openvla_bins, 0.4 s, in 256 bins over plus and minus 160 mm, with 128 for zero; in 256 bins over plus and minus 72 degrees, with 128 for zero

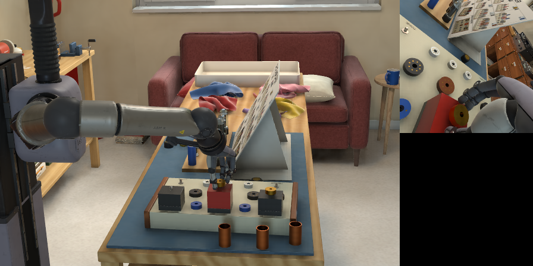R 48 117 1524, 2 95 31, 53 -27 81, 34, tips 12 16 104, 20 63 105, 5 63 105, -9 34 55. Base. Camera 718, -3 -95 -31

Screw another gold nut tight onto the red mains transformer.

129 128 128 126 56 104 107 128 128 128 128 128 128 128 128 128 128 128 128 128 128 128
